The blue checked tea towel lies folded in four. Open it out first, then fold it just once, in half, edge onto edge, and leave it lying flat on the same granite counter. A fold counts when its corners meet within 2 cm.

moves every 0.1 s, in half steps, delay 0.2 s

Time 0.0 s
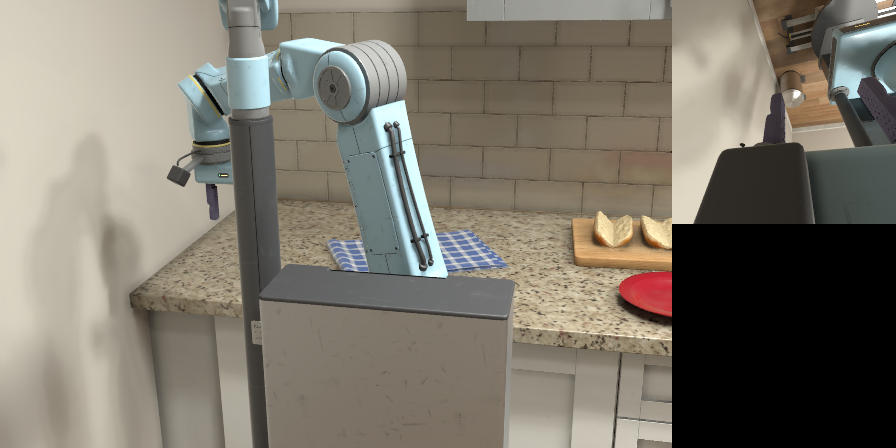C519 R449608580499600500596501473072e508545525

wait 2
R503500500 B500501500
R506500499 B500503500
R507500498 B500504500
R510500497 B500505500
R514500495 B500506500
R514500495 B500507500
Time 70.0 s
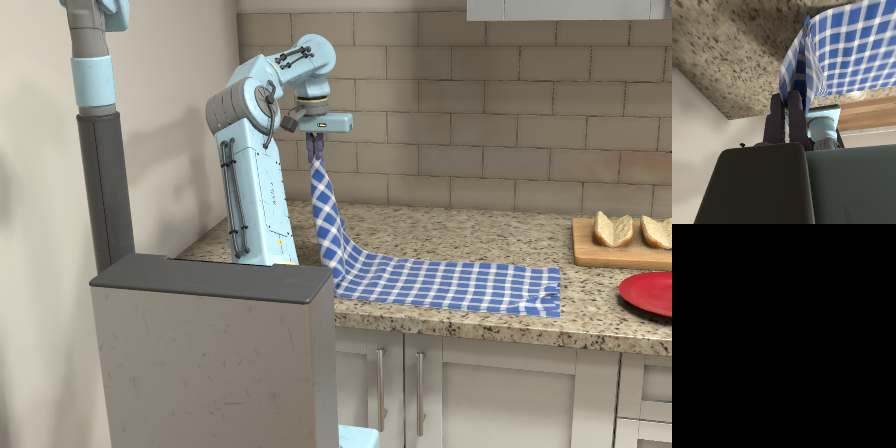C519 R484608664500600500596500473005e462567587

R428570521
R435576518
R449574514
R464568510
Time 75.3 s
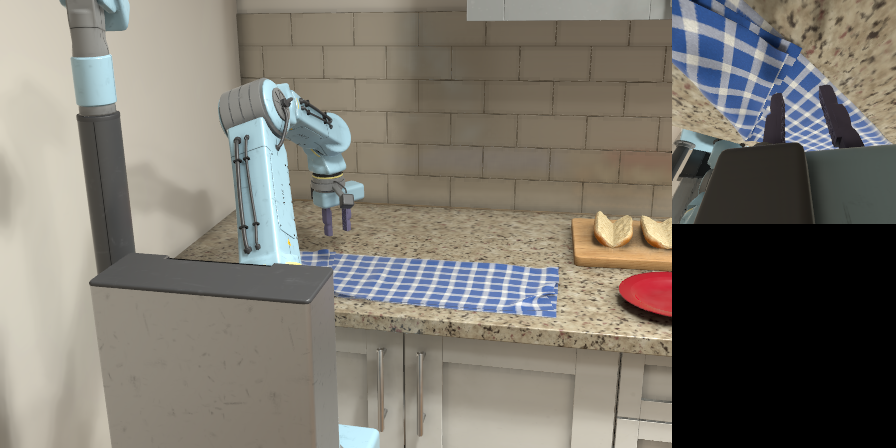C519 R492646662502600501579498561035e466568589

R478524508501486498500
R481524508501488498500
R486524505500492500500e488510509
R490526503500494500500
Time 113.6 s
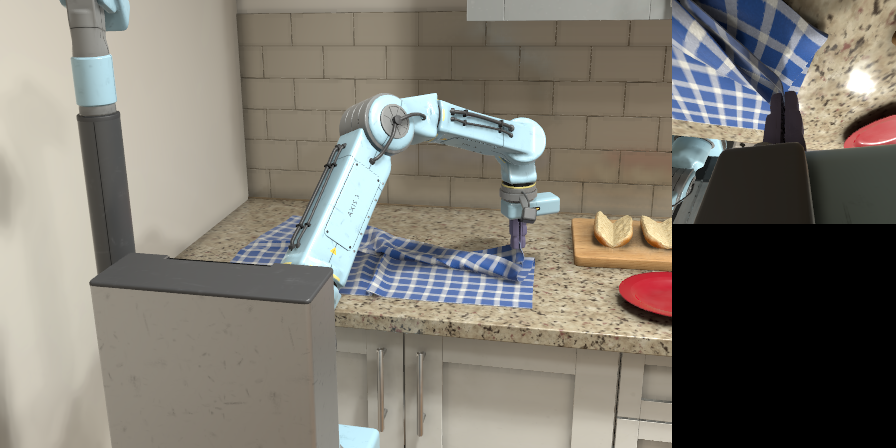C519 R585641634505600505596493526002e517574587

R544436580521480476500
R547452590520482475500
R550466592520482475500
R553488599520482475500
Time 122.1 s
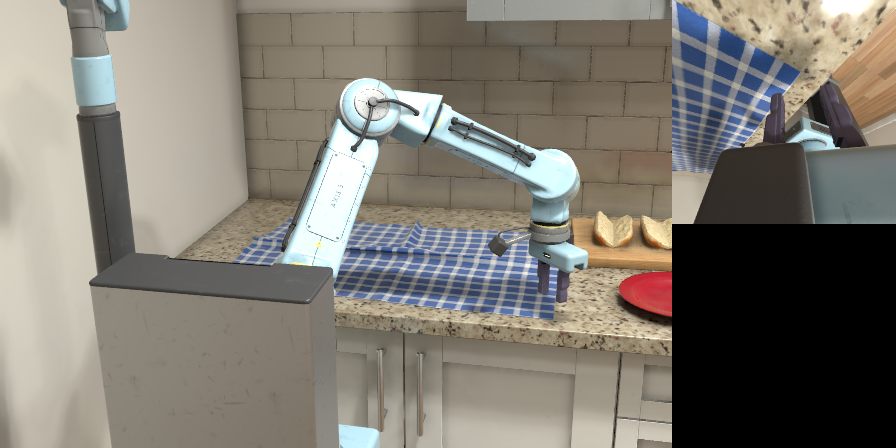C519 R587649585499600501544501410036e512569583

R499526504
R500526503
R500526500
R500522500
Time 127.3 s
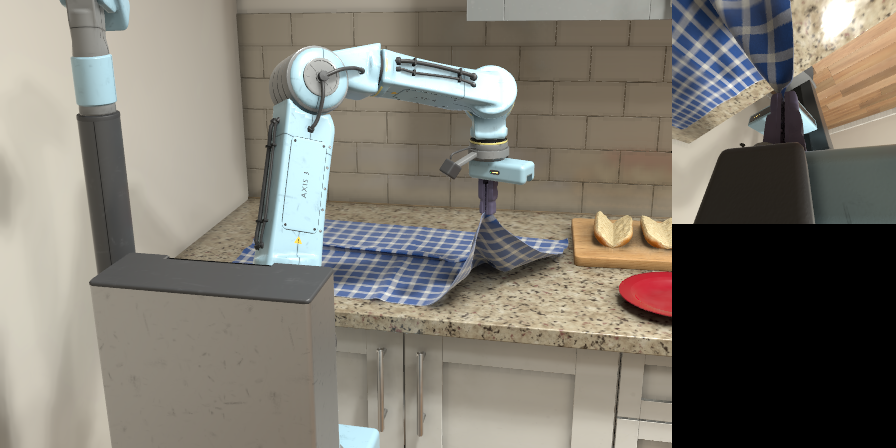C519 R559612600501600500580499440001e486550562

R407462539500478500500
R404468539499480502500
R402474538499480502500
R401480537500478500500
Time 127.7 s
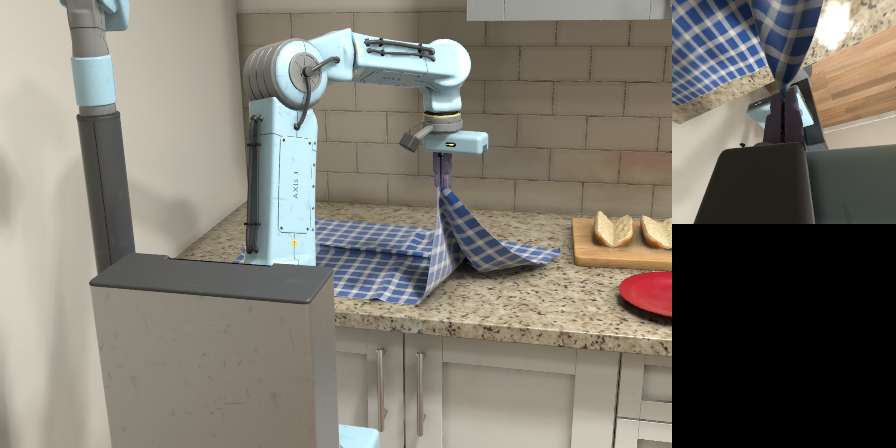C519 R539603609501600500589500454001e480547552

R399486536502478501500
R399492536500480503500
R397498534499480502500e478498493
R399504533500478500500
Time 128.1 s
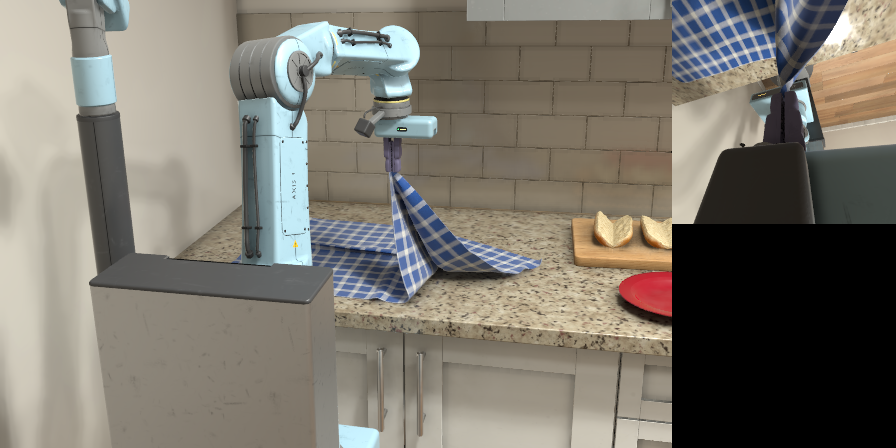C519 R518599617500600500595500468001e477545546

R399510533500478500500
R400516531500480500500
R401522530502480501500
R402528525502478501500
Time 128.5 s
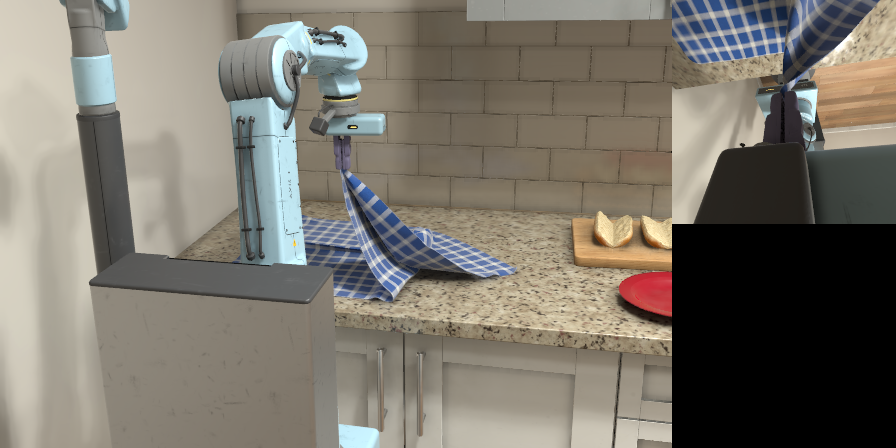C519 R498600623500600500598500481001e473545546

R403534524500478500500
R405542525500476500500
R409550523500476500500e457512523
R413556518500476500500e456514521
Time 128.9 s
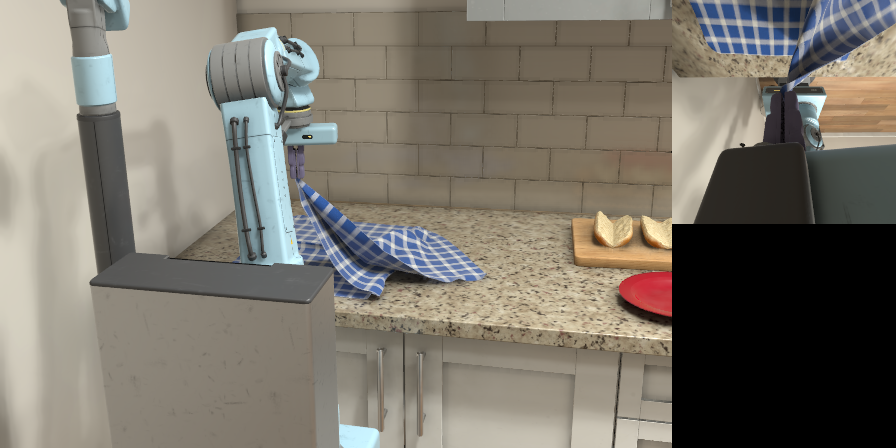C519 R477606628500600500600500497001e468546548

R416566514500476500500e460514522
R429570511502476501500e464516523
R441572505502476501500
R453568502500478500500
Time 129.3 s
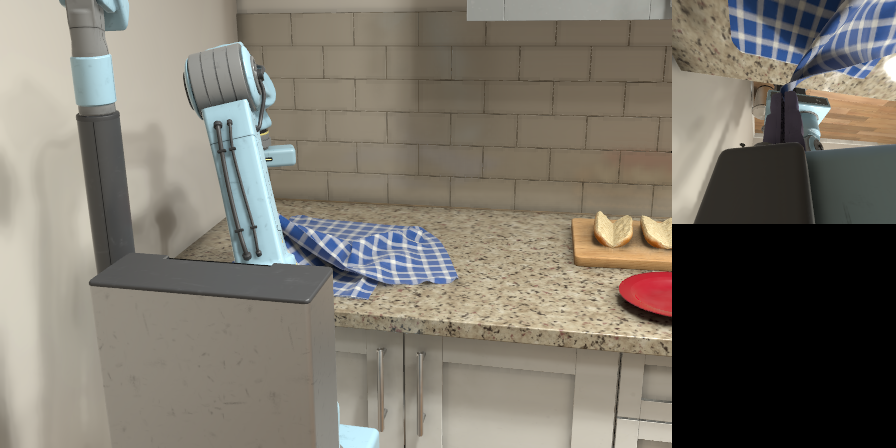C519 R457618633501600500599499515001e459549553

R466564499500482500500
R474562498500482500500
R478562496500482500500
R479562494500484500500
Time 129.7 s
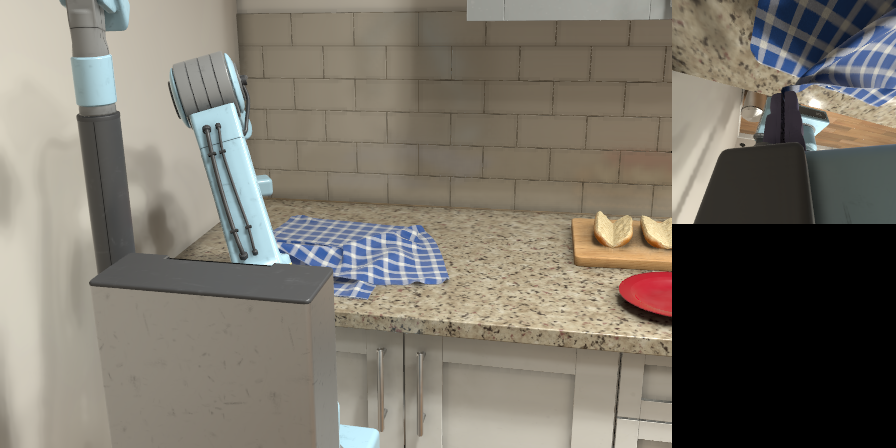C519 R447633633501600500595500531001e452552558

R484554495502486501500
R488542496502488501500
R494524498
hold
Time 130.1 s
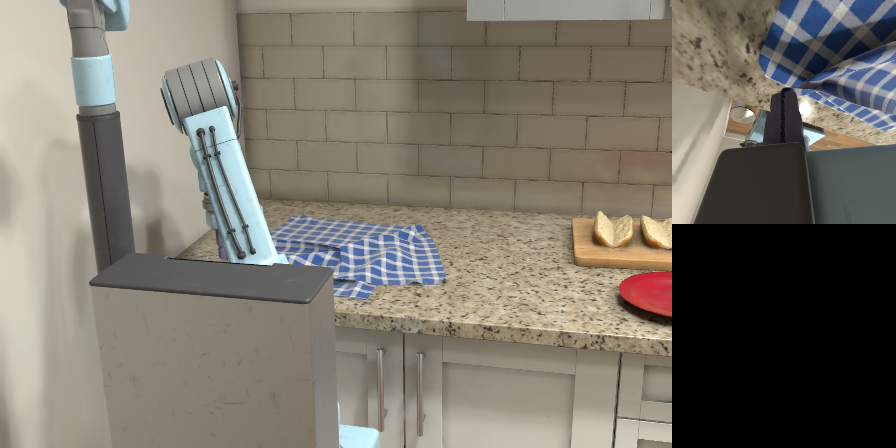C519 R442647632500600500590500543001e448556563

hold
hold
R495508496
R491516493
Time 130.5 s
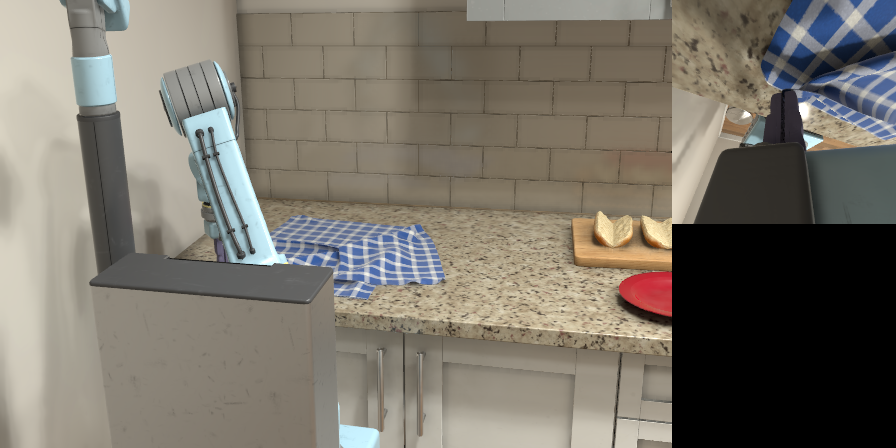C519 R441649632500600500590500545001e448556563

R487520490
R489520491e486506502
R496518495e486506505
R503516500
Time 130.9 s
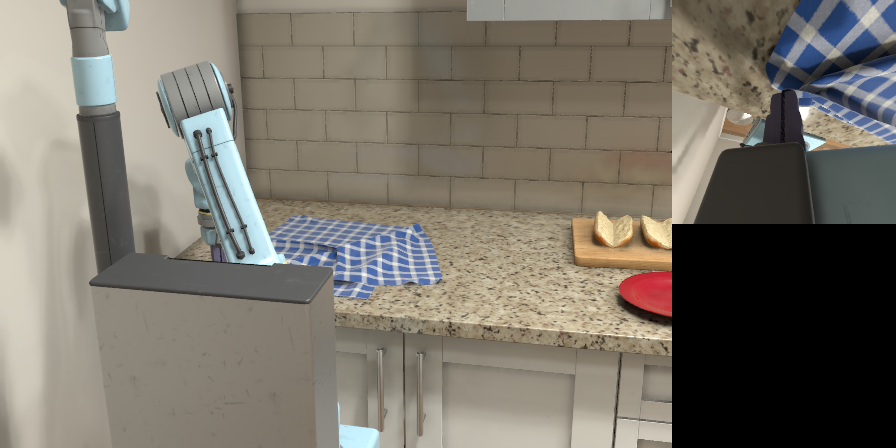C519 R439653630500600500590500544001e446557563

R508512503
R508512503
R508512503
R509510505
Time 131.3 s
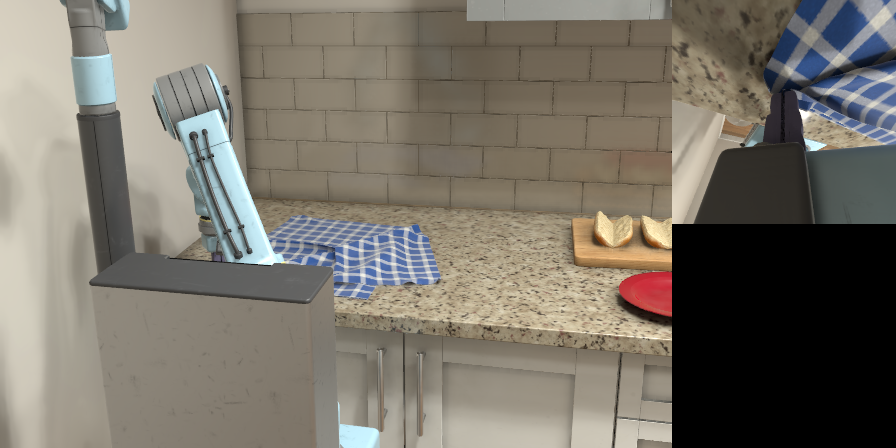C519 R440656631500600500590500544001e445558565

R506506505
R502504501
R497498498
R495492496
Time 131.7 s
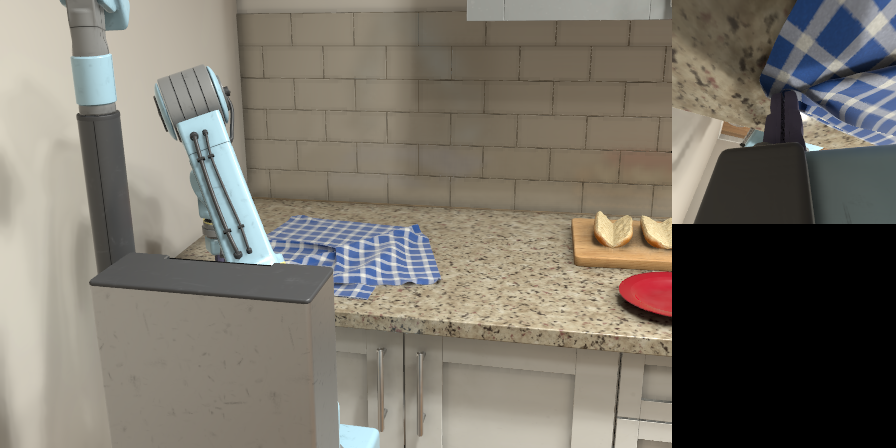C519 R441657631500600500590500544001e445558566

R495490496
R495488496500500500513
R495490496
R495494496500500500513
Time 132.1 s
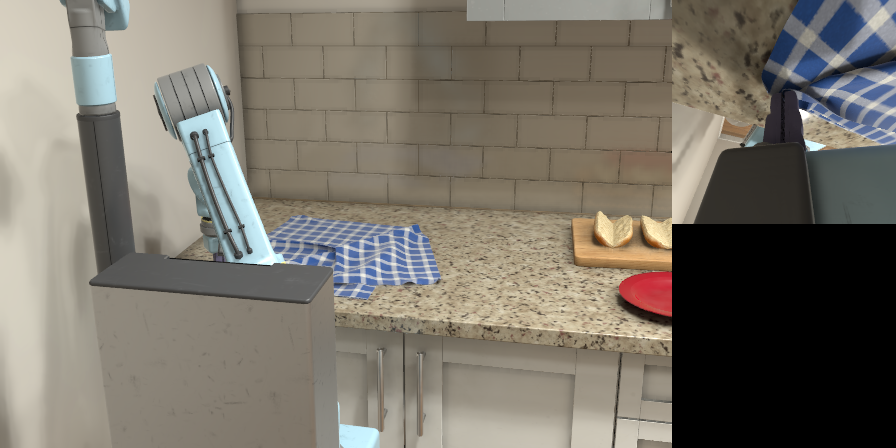C519 R441656630500600500590500544002e445557565

R497496498
R497496498
R494496498
R494496498
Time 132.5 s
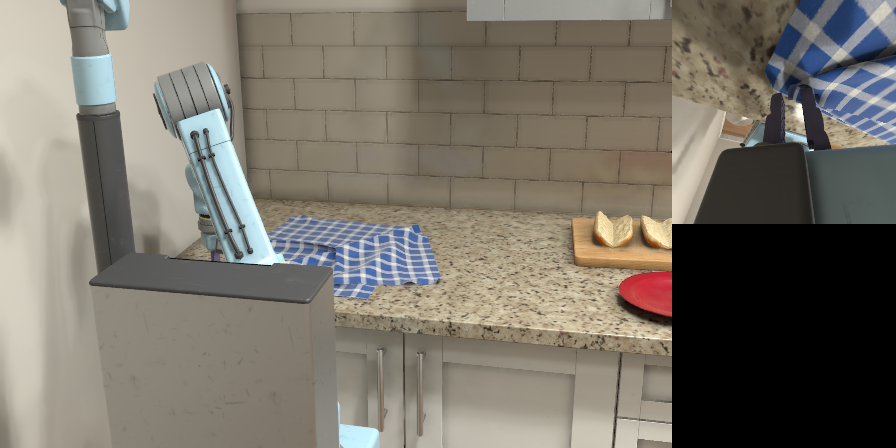C519 R440654630500600500590500544017e446557563

hold
hold
hold
R500482500500500500503
R500464500500500500505
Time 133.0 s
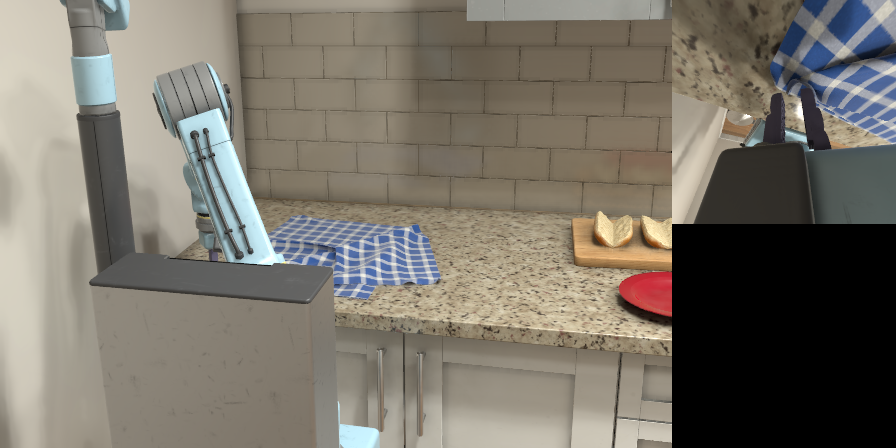C519 R439653629500600500590500544017e446556563

R507448501
R519442502499502502500
R548446504499514502500
R576458506500526500505
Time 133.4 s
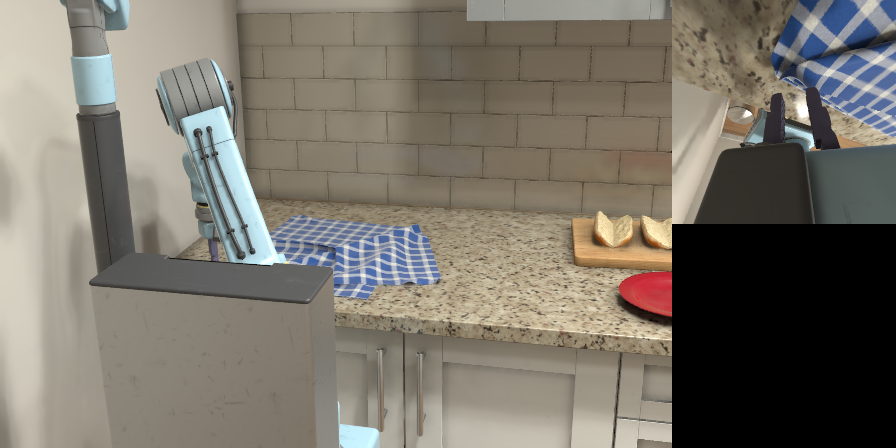C519 R439647629500600501590499544022e448554560

R594468509500532500500
R599472509498532499500e526494500
R602472508498532499500e523496503
R602472508500532500505e525498507
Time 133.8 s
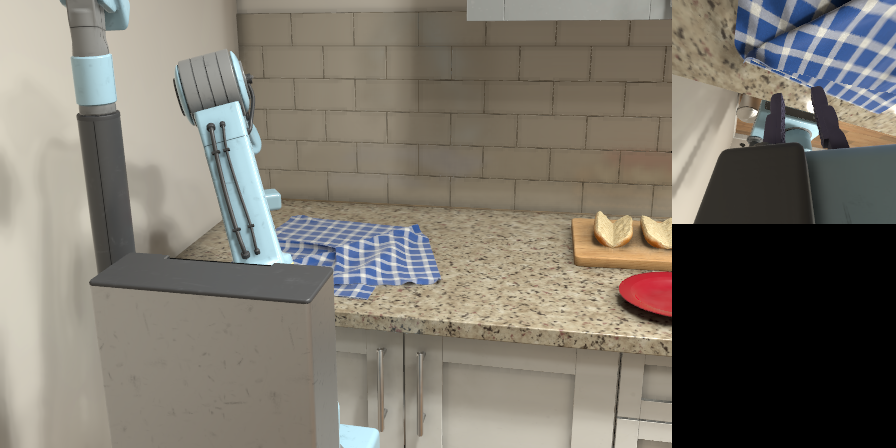C519 R457636631500600500596500526027e457551557

R605474508500534500500
R605476508500534500500
R602482506500532500500
R603490504500532500503
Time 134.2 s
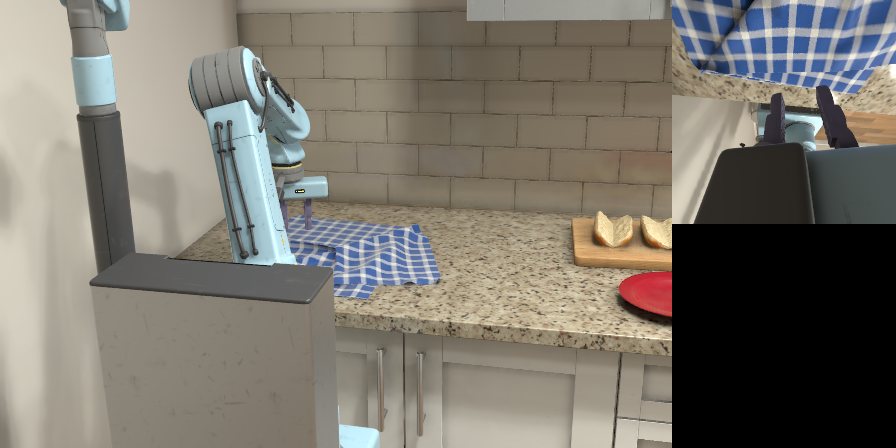C519 R477631633500600500600500505032e461551558

R601498500501536498500
R602504496500540497500
R602512493498542499500e517516541
R603522491500544500500e519520547
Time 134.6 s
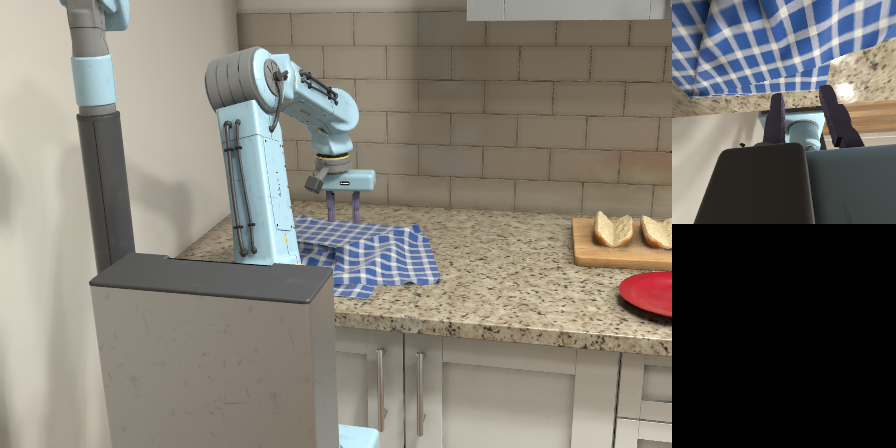C519 R499628634500600500598500479035e467552563

R603528488500544500500e526522548
R602530486500544500500e530526549
R595528488501542498500
R590526489501538498500
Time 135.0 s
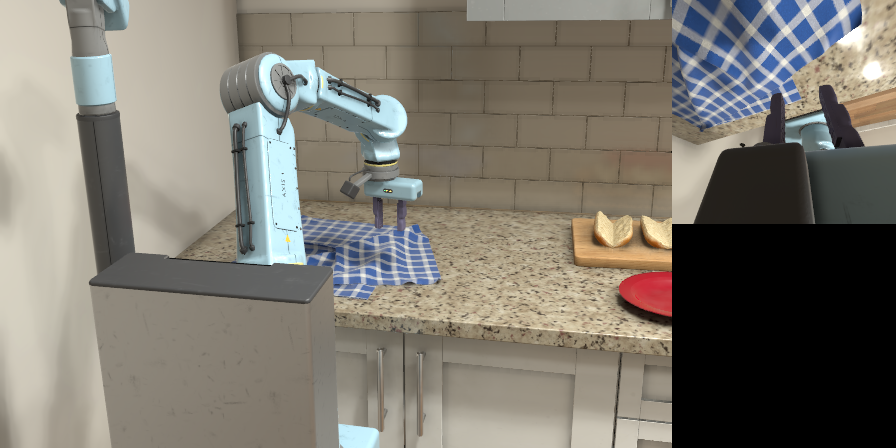C519 R521632632500600500586500449035e472556573

R571520489500530500500
R548514494500520500500
R522508497501510498500
hold
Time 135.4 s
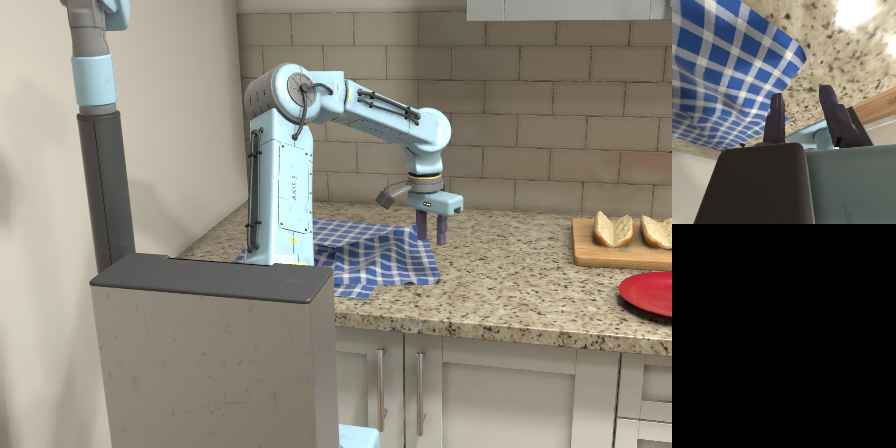C519 R540638629500600500568500427035e479561582

R500500500
hold
R500502500
R498510499
R497522498
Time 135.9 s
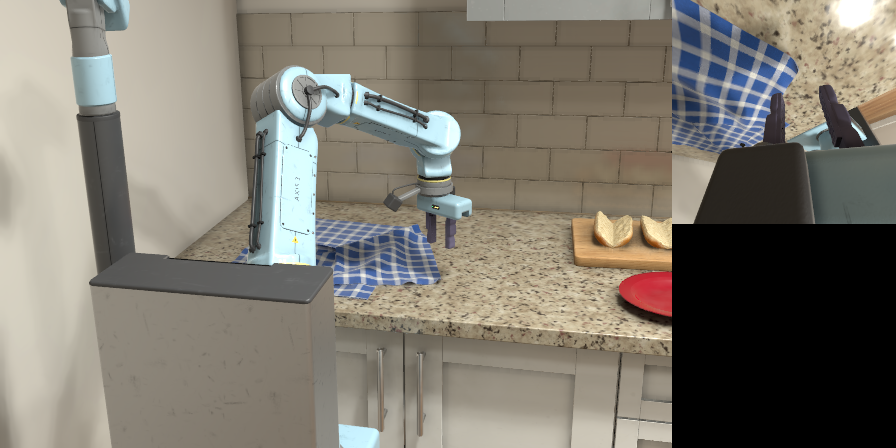C519 R543639629500600500565500424035e481562584

R497528498500498500500
R497530498502498501503
R497530498502498501500
R497530498502498501500
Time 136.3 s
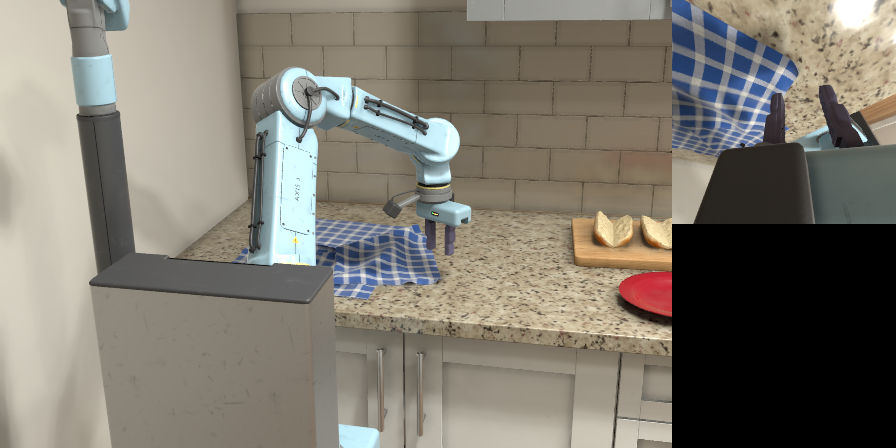C519 R543644629500600501566500425035e481563585

R497530498500498500500
R498530496500498500500e499512514
R498530496
R498530499
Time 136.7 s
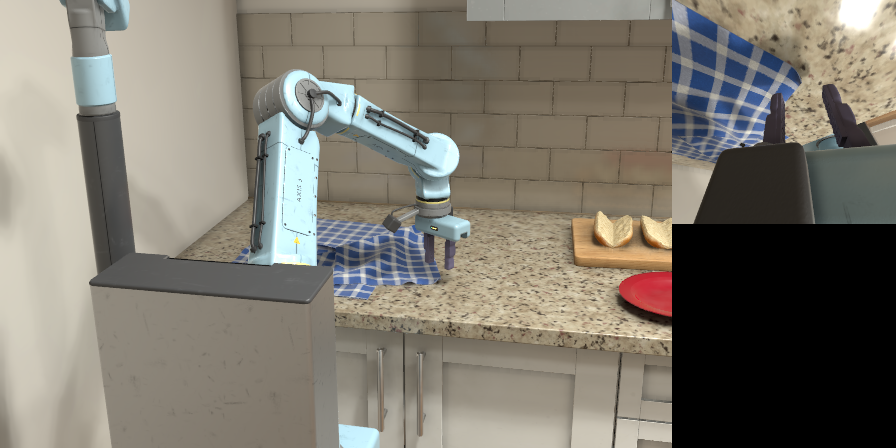C519 R542650628499600501567501426038e481565587

R500528500
R500526500
R500516500
hold
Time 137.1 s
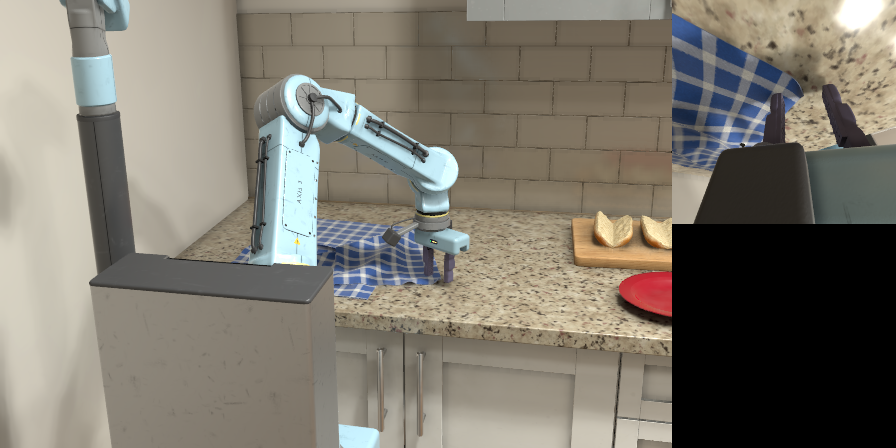C519 R542657628499600501567501426038e482567590

hold
R500504500500498500500
R500504500500498500490
hold
hold
